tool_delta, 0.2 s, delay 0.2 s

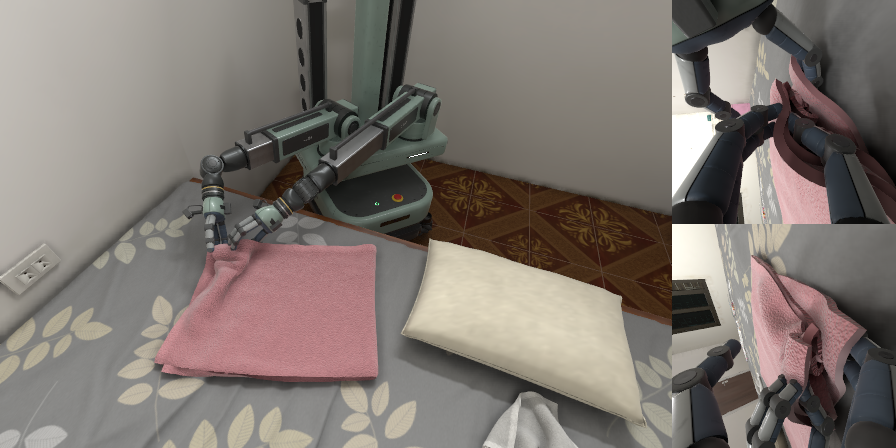R -314 708 565, 15 47 -87, -8 88 46, 95, tips 0 -57 145, 12 56 147, -12 56 146. L -265 712 589, -76 34 -55, 28 94 20, 1, tips 0 8 146, 12 -7 148, -12 -12 147. Camera 775, 1 73 69, 100 -1 0

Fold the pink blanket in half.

R507500498500500500499t500500499i500500500m500500500 L521481489500500500499t500469481i500525486m500523488
